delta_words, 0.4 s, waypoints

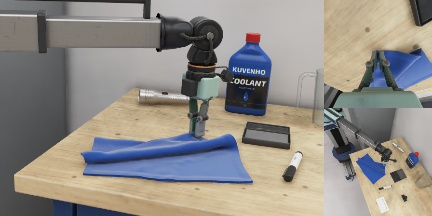R 101 358 981, 0 100 0, 69 -1 -73, 5. Camera 381, 1 30 95, 100 -5 0

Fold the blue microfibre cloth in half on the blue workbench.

R right 17 up 63 near 55 cw 17 tipleft 1 close 1
